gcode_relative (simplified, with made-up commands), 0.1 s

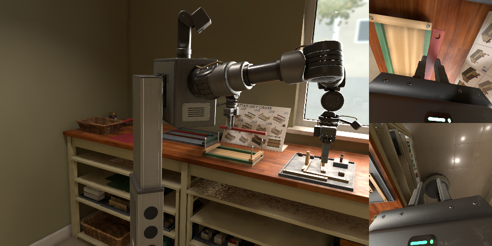R 435 -456 207, 0 0 -100, -70 -71 0, 33. L 483 325 158, 1 0 -100, 84 54 1, 21. Base. Camera -378 -1218 515, 33 92 -19, 94 -34 3

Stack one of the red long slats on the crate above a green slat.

T2 G91 G1 X-4.1 Y0.5 Z-3.2 A0.2 B-0.1 C1.3 S0.0
